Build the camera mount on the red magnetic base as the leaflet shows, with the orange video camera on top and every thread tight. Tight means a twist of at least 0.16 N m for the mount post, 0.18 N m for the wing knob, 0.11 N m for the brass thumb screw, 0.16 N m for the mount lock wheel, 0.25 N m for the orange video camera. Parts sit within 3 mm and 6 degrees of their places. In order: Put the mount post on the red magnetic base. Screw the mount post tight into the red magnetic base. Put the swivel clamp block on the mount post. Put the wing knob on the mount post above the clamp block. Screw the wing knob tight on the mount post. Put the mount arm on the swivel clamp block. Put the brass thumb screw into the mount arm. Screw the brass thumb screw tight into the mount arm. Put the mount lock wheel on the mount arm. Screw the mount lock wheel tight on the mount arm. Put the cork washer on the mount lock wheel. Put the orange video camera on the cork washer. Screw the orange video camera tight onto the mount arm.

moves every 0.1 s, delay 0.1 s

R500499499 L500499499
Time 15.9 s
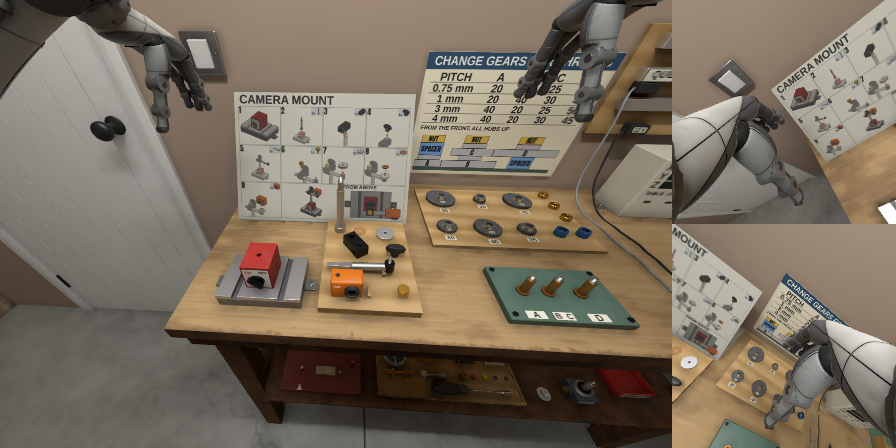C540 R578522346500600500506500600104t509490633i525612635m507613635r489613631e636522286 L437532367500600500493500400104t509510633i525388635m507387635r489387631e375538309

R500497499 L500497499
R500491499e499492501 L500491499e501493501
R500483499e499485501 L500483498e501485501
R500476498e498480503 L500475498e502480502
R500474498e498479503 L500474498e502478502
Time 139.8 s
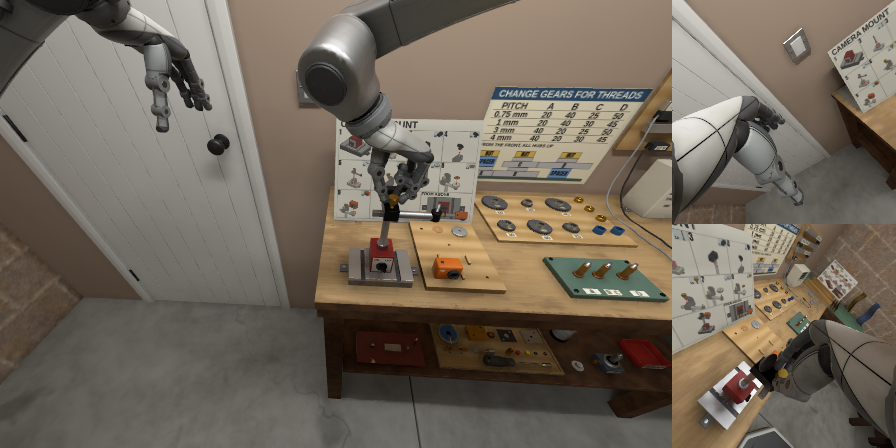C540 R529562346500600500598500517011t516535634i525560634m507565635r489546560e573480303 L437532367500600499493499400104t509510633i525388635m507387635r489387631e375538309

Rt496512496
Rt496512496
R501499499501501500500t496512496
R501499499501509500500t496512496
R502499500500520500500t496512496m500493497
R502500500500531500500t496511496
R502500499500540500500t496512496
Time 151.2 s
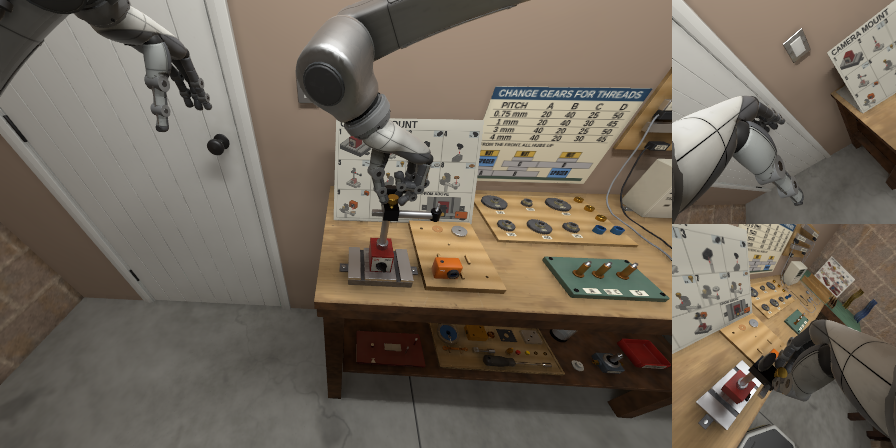C540 R529562346500600500599500511013t516536634i525564635m507565634r489544570e572482304 L437532367500600499493499400104t509510633i525388635m507387635r489387631e375538309

R502499499500549500500t501520493r500500497
R502500500500556500500t501517494i498492497m500493497r500500497e493517514
R503500500500556501500t501513496i498494498m500495498
R502499500500538500500t500506498i499498499m500498499r500500501
Rt500499500i501500500m499500500r500500502
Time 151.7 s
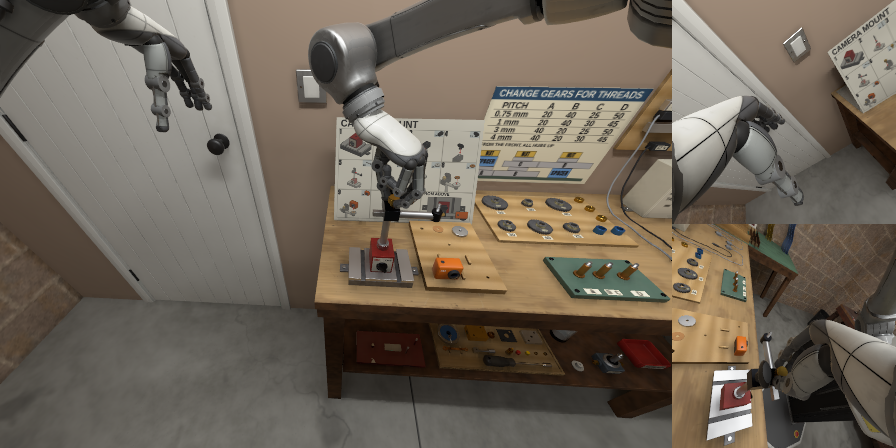C540 R529562345500600500573500432011t516537634i526565635m506565634r489543565e569488310 L437532367500600499493499400104t509510633i525388635m507387635r489387631e376538309

R502500499500494500500m500500499
R502500499501479501500i500501500m500501500
R501499498501464501500t500499500e495491494
R501499498500451500500t500498500i500503500m500502500
R500499498500444500500t500497500m500503500
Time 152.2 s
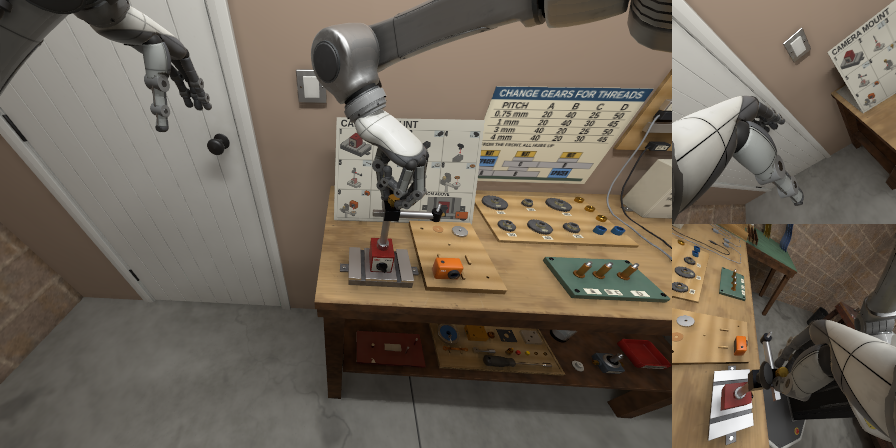C540 R529562345500600500583500445015t516535634i526566635m506567635r489543567e569487309 L437532367500600499493499400104t509510633i525388635m507387635r489387631e375538309

R500499498500445500500t500500501i499500500m501501500r500500504e512486487
R501498498501463499500t500502500i499497500m501497501
hold
R500499499500506500500t500504499i500500499m500501500
R501500499500521500500t501513497i499496499m500497498r500500499
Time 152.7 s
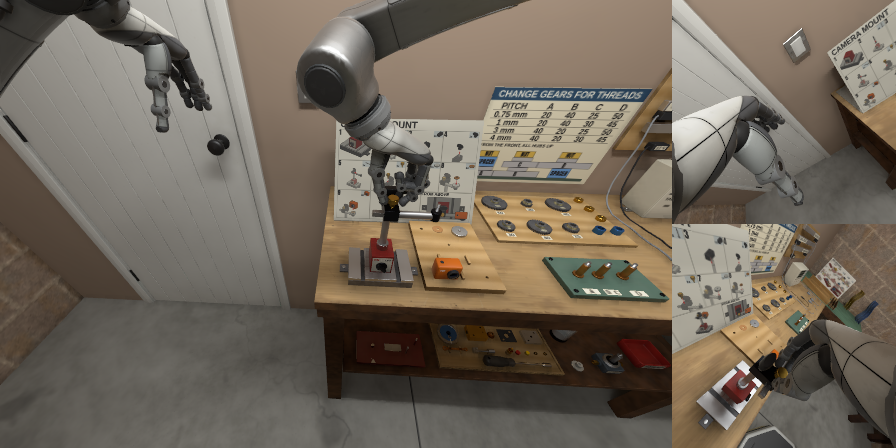C540 R529562346500600500599500516016t516534634i525565635m507566635r489543571e573481304 L437532367500600499493499400104t509510633i525388635m507387635r489387631e375538309

R501500500500536500500t502521493i499492497m500493496r500500497
R502500499500549500500t502522492i499491497m500491496e488515514
R503500499500556501500t502520493i499491497r500500497
R503499499500556501500t501515495i499493498m499493498r500500498
R503499499500538500500t500506498i499497499m500497499r500500499
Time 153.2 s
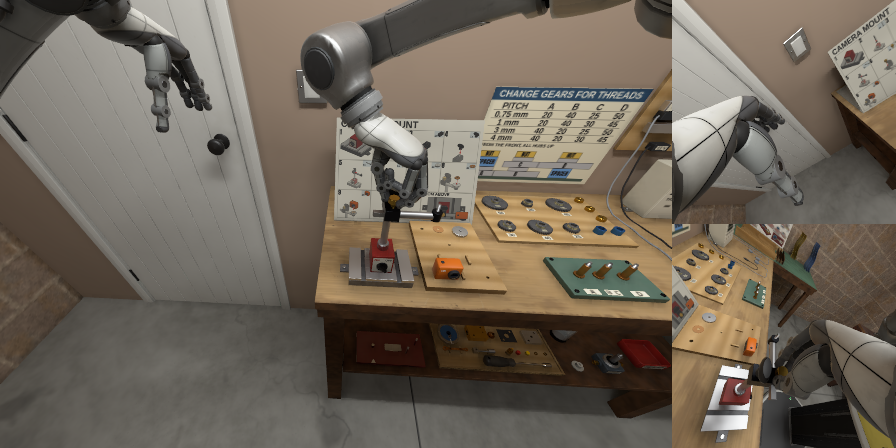C540 R529562345500600500586500448011t517538634i526564634m507567634r489543568e569487309 L437532367500600499493499400104t509510633i525388635m507387635r489387631e376538309

R502499499t500499500i499500500m500501500r500500502
R501499498500494500500i500501500r500500502e495499500
R501499498500480500500i500501500m500501500
R501500498500464500500t500500499i500501500m500501500
R501499498500451500500t500499500i500502500m500502500e499489491
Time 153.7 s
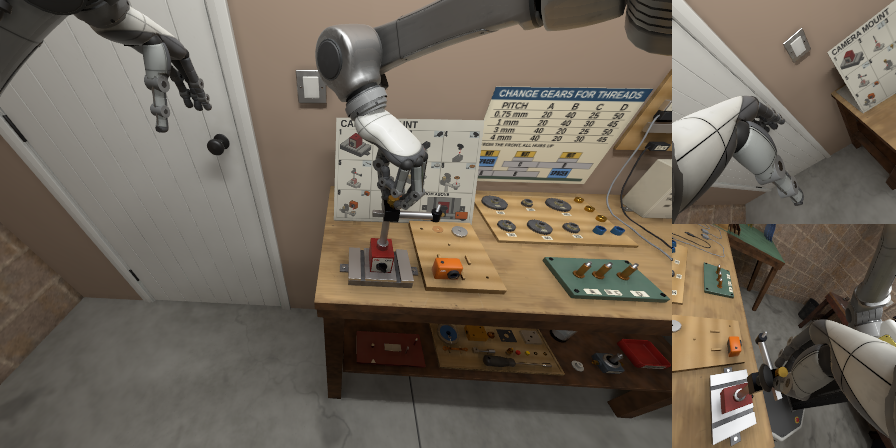C540 R529562345500600500574500432015t516536634i526566635m507568635r489543569e569488310 L437532367500600499493499400104t509510633i525388635m507387635r489387631e375538309

R501499498500444500500i500502500
R501498498500444500500t500498501i500501501m500500501r500500503e512486486
R501498498501462500500i500497501m500496501
R501499498501485500500
Rt501507499i500498499m500498499
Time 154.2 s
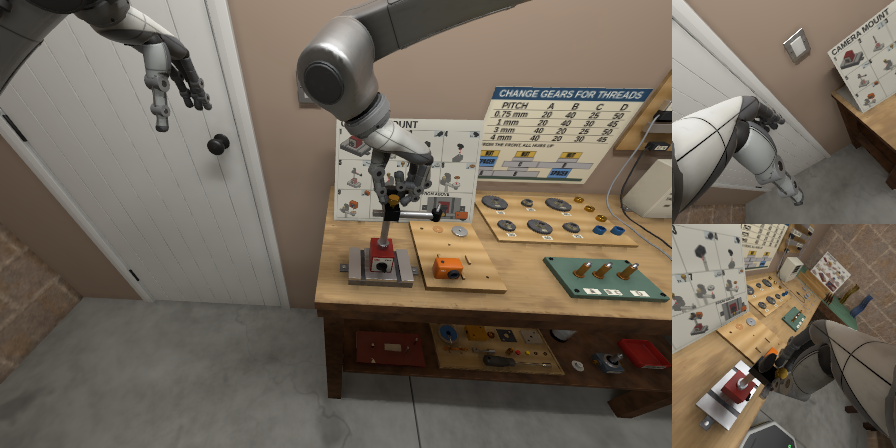C540 R529562346500600500599500513019t516533635i526567636m507568636r489543571e573482304 L437532367500600499493499400104t509510633i525388635m507387635r489387631e376538309

R500499500500500500500t501514497i499496498m500496498r500500497
Rt501512497
Rt501510497i499496499m500495498r500500497
R502499499500501500500t500508497r500500497
R502499499500509500500t500505499i500498500m500497499r500500497
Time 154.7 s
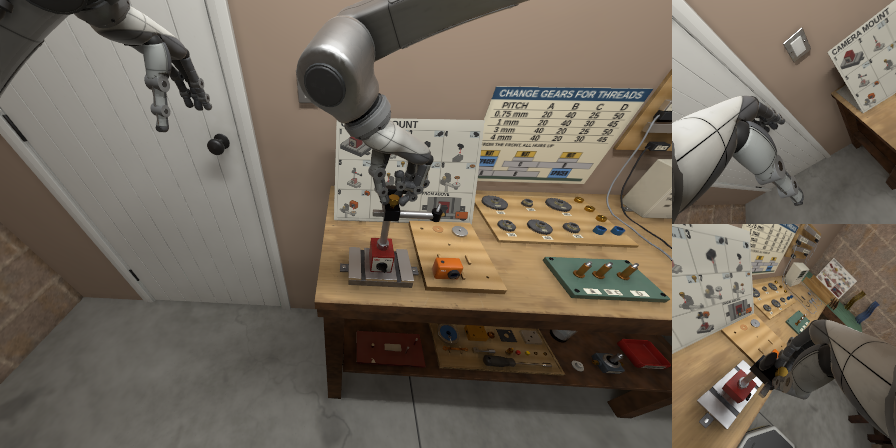C540 R529562346500600500599500516013t516537634i525565635m507567635r489543568e573481304 L437532367500600499493499400104t509510633i525388635m507387635r489387631e376538309

R501499499500521500500t500505499r500500497
R501499499500536500500t500507498r500501497
R502500499500549500500t500506498i500499499m500498499e488514514
R502500500500555500500t500505498m500498499r500501499
R502499499500555500500t500504499m500499499
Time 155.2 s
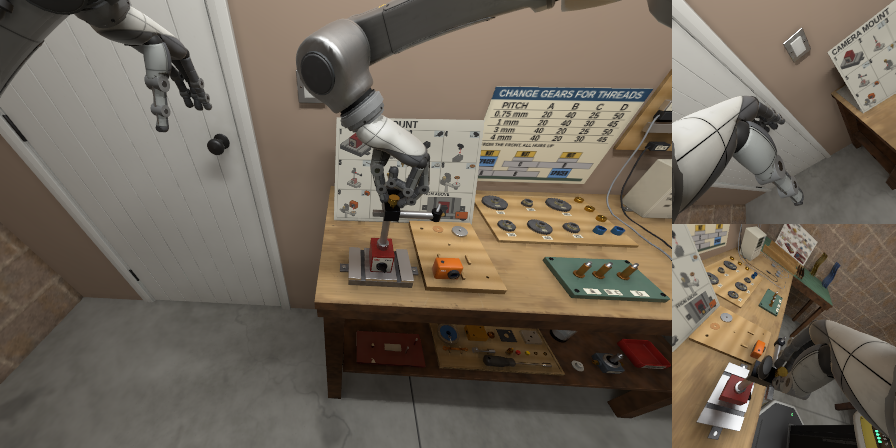C540 R529562345500600500594500466013t516536634i526564635m507567635r489544564e569485308 L437532367500600499493499400104t509510633i525388635m507387635r489387631e376538309

R502500499500538501500t500501500i500499500m500499500
R502500499500514501500t500499500i500500501m500499500
R501499498500493500500t500499500m500499500
R501499498500479500500t500499500i500501500m500501500e493496498
R501500499500464500500t500499500i500502500
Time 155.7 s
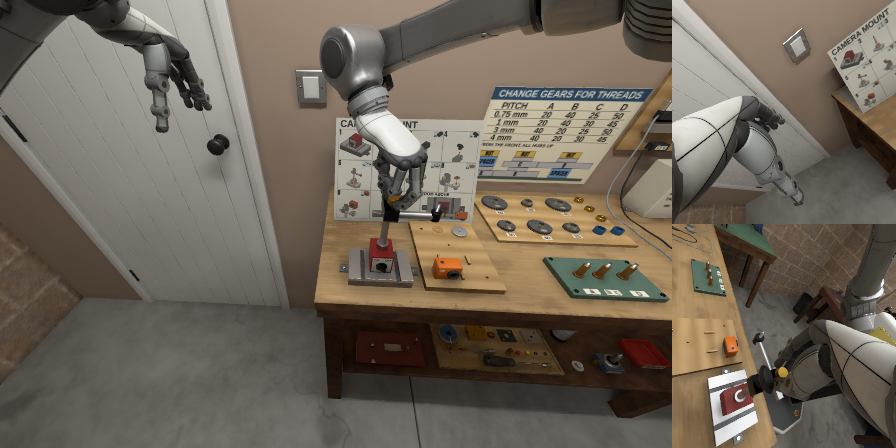C540 R529562345500600500567500426015t516535634i526565636m507568636r489545563e570489311 L437532367500600499493499400104t509510633i525388635m507387635r489387631e375538309

R500500498500451500500t500497500i500503500m500503500e498488491
R500499498500444500500t499496500i500503500m500503500
R501498497500444500500t500501500i499498500m499498500r500499508e513486486
R501498498501462500500i499498500m499498500
Rt501512497i499494498m499494498r500499504
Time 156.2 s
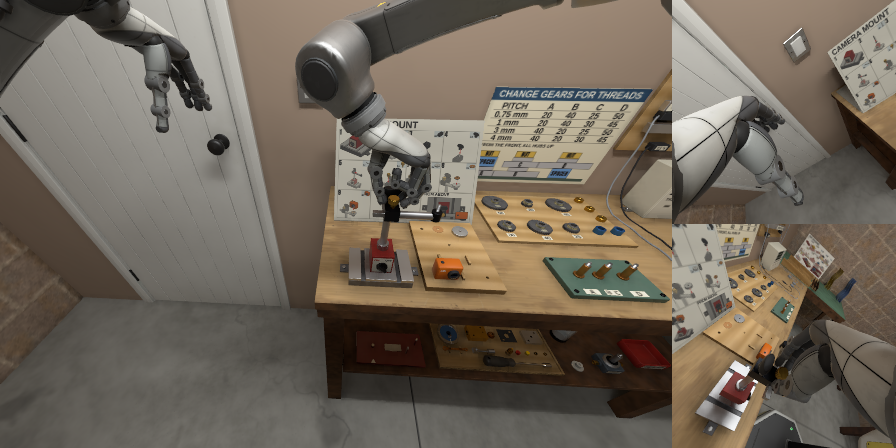C540 R529563345500600499600500503021t515532634i526568636m507570636r489544565e572483305 L437532367500600499493499400104t509510633i525388635m507387635r489387631e376538309

R501499500500506500500t500502500i500499500m500497500r500500502
R501499500500521500500t500505499i500497499m500498499r500500501
R501499500500536500500t501512496i499494498m500496498r500501498
R501500499500549500500t502519493i499491497m500492496r500500497e487515514
R502500499500556500500t501516495i499492498r500500497
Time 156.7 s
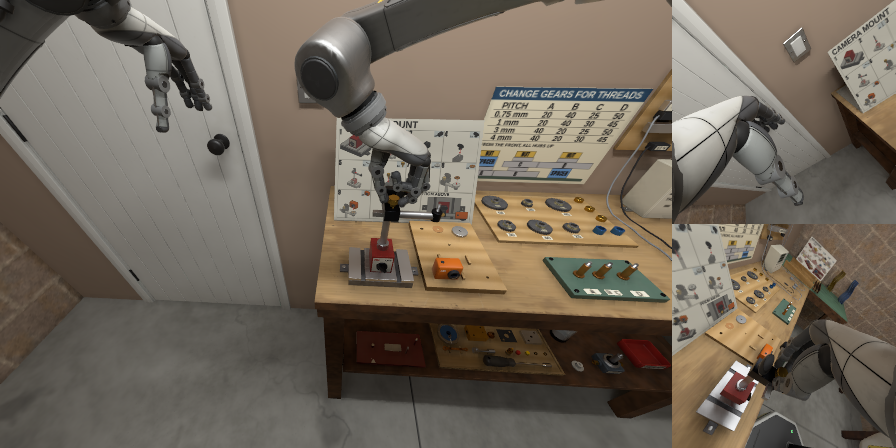C540 R529562346500600500599500487013t516536634i525564635m506567635r489544571e571484307 L437532367500600499493499400104t509510633i525388635m507387635r489387631e376538309

R502499499500556500500t501513496i499494498m500493497r500500498
R502500499500538500500t500505499i499497499m500497499r500501500e503511508
Rt500499500i499500500m499500500r500500502
R501499498500493501500t500499500i500501500m500501500r500500502
R501499499500479501500t500499500i500501500m500501500
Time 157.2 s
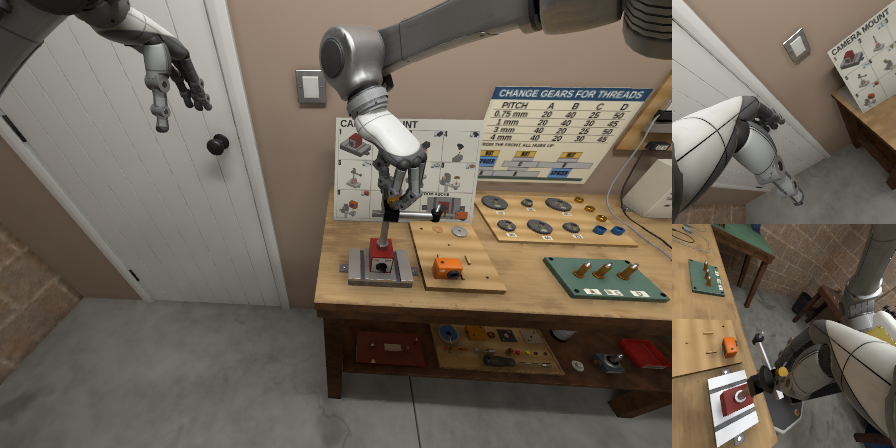C540 R528562345501600500563499423013t516536634i526564635m506567635r489544568e570489311 L437532367500600499493499400104t509510633i525388635m507387635r489387631e375538309

R501500499500464500500t500499500i500501500m500501500
R500500498500451500500t500498500i500502500m500502500e498488491
R500499497500444500500
R501498497501444500500i500499500m501500500r500499502
R501498498501461500500t500502500m500496500
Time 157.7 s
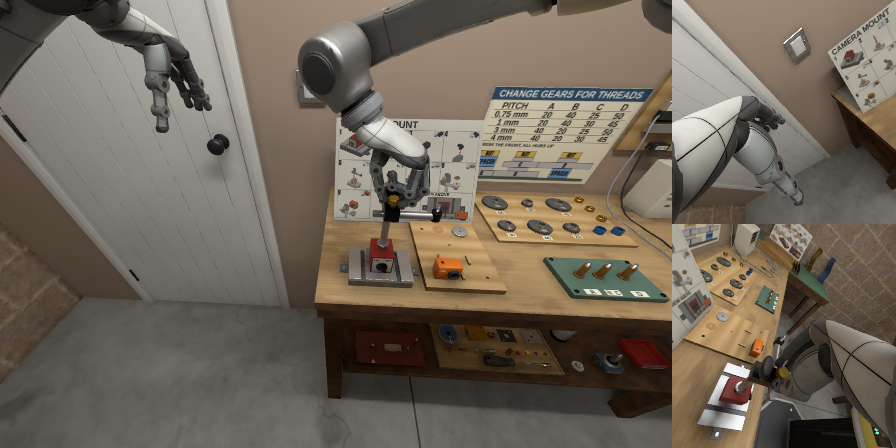C540 R529563345500600499598500482018t516534634i526567635m506569635r489544570e571485307 L437532367500600499493499400104t509510633i525388635m507387635r489387631e376538309

Rt501508498i499497499m500497499r500500501
R501499500500507500500t502520494i498491497m499492497r500500497e493501501
R500500500500521500500t503528489i498487495m499489495
R501499500501536500500t502526490r500500497
R502499499500549500500t502523491r500500497
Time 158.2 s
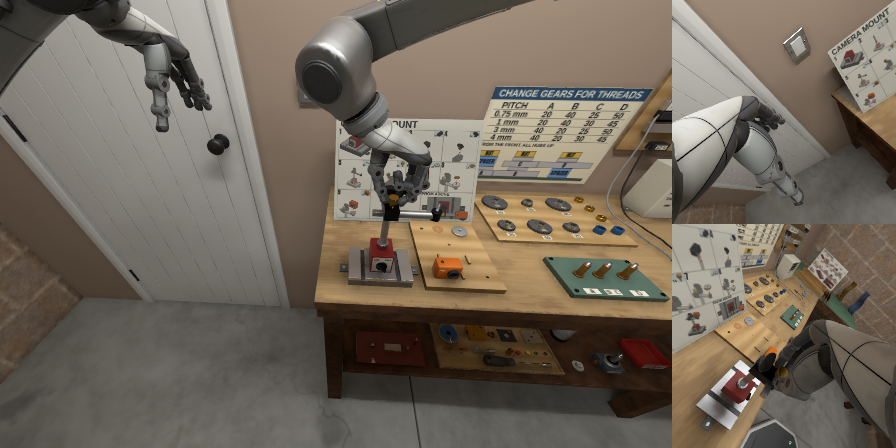C540 R529562346500600500600500502011t516537633i525564635m506565634r489543569e572483305 L437532367500600499493499400104t509510633i525388635m507387635r489387631e376538309

R503499500500556500500t501521492i498489496r500500497e493517515
R503499500500557500500t501517494i498491497m500493497
R502499499500539500500t500507498i499496499m500497499r500500501
Rt500499500i500501500m501500500r500500502
R501499498500494500500m500501500
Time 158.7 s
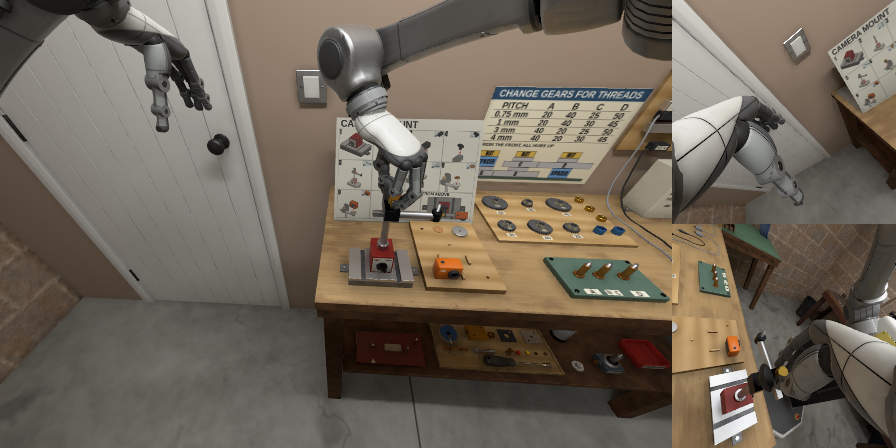C540 R528562345501600500565500424011t516538633i526564635m506566634r489543566e570490311 L437532367500600499493499400104t509510633i525388635m507387635r489387631e375538309

R501499498500479500500i500501500e494496498
R501499498500464501500t500500499i500501500m500501500
R501499498500451501500t500499500i500502500m500502500e498488491
R501499498501444500500t500499500
R501498498501444499500t499497501m501501501r500500504
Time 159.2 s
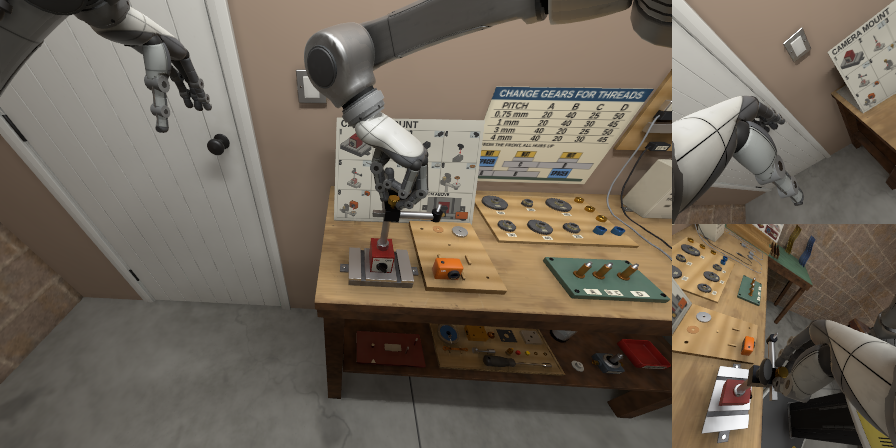C540 R529563345499600500593500462016t516535633i526567635m506568634r489543567e570486308 L437532367500600499493499400104t509510633i525388635m507387635r489387631e376538309

R501498498500462499500i500498501m501497501
R501499498500486500500
R500500499501507500500t501509498i499497499m500497498e494501502
R500500500501521500500t500501500i500499500m500499500
R501499500500536500500i500499500
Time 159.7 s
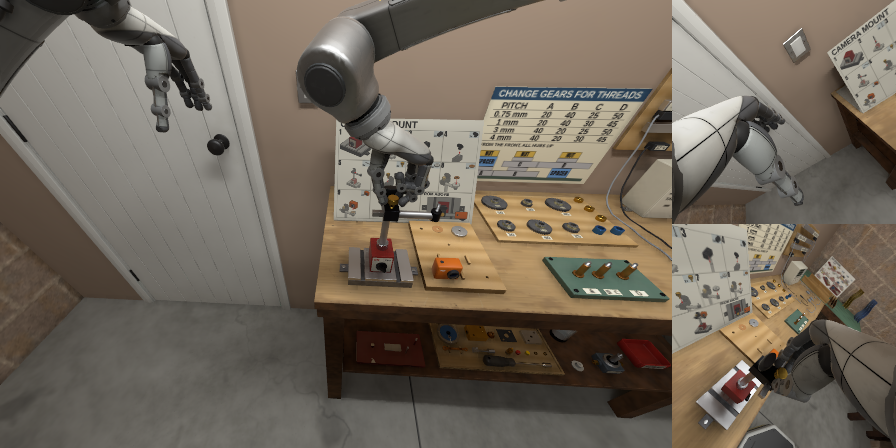C540 R529562345500600500599500511015t516534634i526565635m507566635r489543571e573482305 L437532367500600499493499400104t509510633i525388635m507387635r489387631e375538309

R502500499500549501500t500509498i499494499m500494498r500500499e489515514
R502500499500556501500t502520493i498489496m499489495r500500497
R502500499500556500500t502519494
R502499499499538500500t500506498i499497499m500496499r500499500
Rt500497501i500502501m501501501r500500502
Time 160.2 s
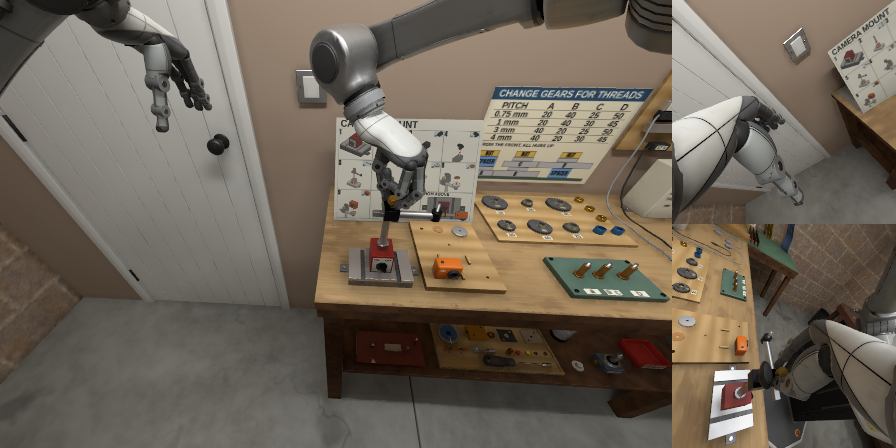C540 R529562345500600501573500431011t516537633i526563635m506566635r489543569e570489310 L437532367500600499493499400104t509510633i525388635m507387635r489387631e375538309

R501499498500493501500m501502500e496499500
R500499499500479501500t500497500i500502500m500502500
R500500499500464500500t500498500i500502500m500502500r500500501
R501500498501451500500t500497500i500503500m500503500e498488491
R501499498501444500500t500498500i500502500m500502500
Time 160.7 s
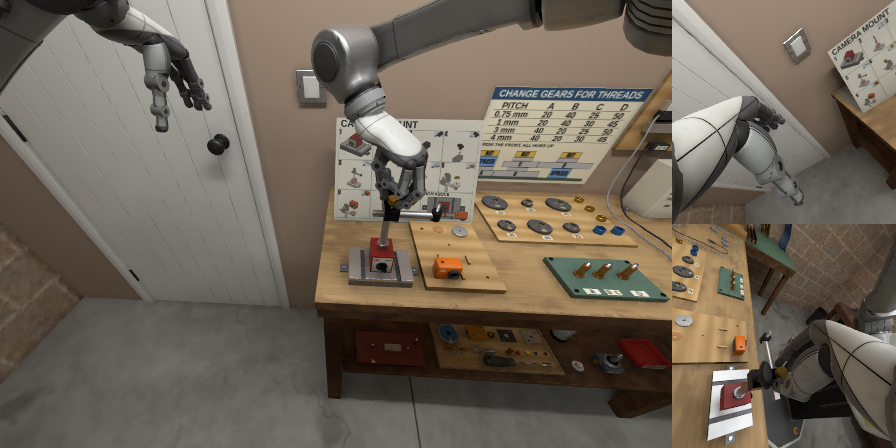C540 R529562346500600499583500444018t516534634i526566636m507568636r489543571e570488310 L437532367500600499493499400104t509510633i525388635m507387635r489387631e375538309

R500498498501444500500t500501501i500498500m500498500
R501498498500461499500t500501500i500498500m500499500
Rt501511497i499494498m500495498r500500499e503495496
Rt501503500i500499500m500497500r500501500
Rt500506499i500497499m500497499
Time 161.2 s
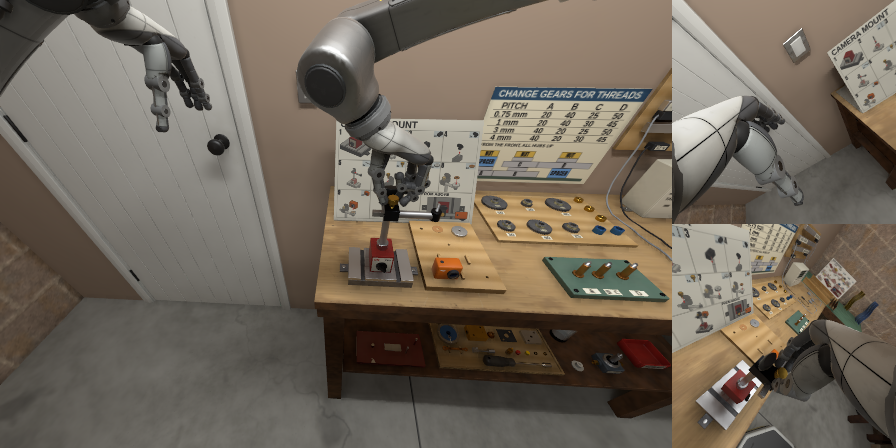C540 R529562346500600500599500516016t516534634i525565635m507568635r489543571e574482305 L437532367500600499493499400104t509510633i525388635m507387635r489387631e375538309

Rt501514496i499493498m500494498r500500497
Rt502518494i498490497m499492497r500500497
Rt501511496i499495498m500495498r500500497
R501499499500509500500t500509498i499496499r500500497
R501499499500521500500t500508498m500497499r500500497
